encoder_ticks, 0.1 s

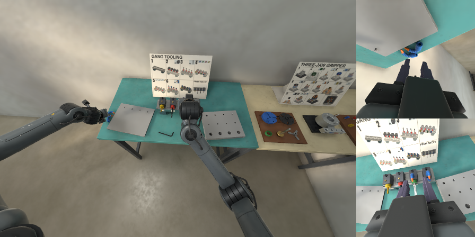R joints 38 -5 -48 92 35 -81 4, 627 70 1097, 75 15 -65, 21 -98 1, 37. L joints 50 79 -72 94 -44 -39 -44, 503 600 924, 44 43 -79, -70 72 0, 32. Torso joints 473. Base. Head 15 60. Camera 225 17 1590, 49 13 -86, 26 -97 0
2485,1989,1499,3095,2442,1132,2095,37,2618,2944,1232,3121,1545,1606,1552,32,473,0,0,2048,2218,2725

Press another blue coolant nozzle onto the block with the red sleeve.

2485,1989,1499,3095,2442,1132,2095,37,2619,2943,1232,3120,1545,1607,1552,32,473,0,0,2048,2217,2725
